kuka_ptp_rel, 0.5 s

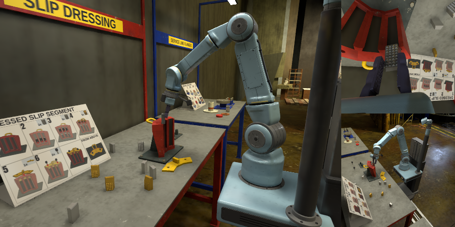R joints 27 12 20 117 -6 46 -49, 491 -41 222, 22 11 -97, -43 90 1, 25. Torso joints 479. Base. Camera 66 818 440, 41 -88 -22, -91 -42 0

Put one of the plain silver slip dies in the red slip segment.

PTP_REL {A1 4.17, A2 2.45, A3 3.13, A4 6.15, A5 10.70, A6 -14.06, A7 -4.32}
GRIP(0.0)
